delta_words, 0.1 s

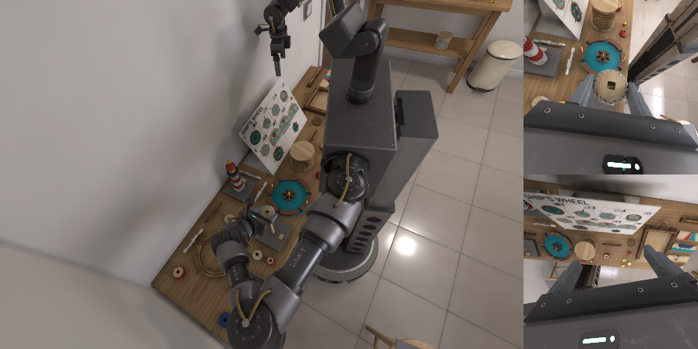R -12 668 964, 0 100 0, 20 0 98, 110. L -101 880 386, 39 68 62, 84 0 -54, 56. Base. Camera 1118, -12 84 53, 99 14 0

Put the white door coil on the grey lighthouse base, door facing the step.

R right 0 L down 24 close 10 B500500500
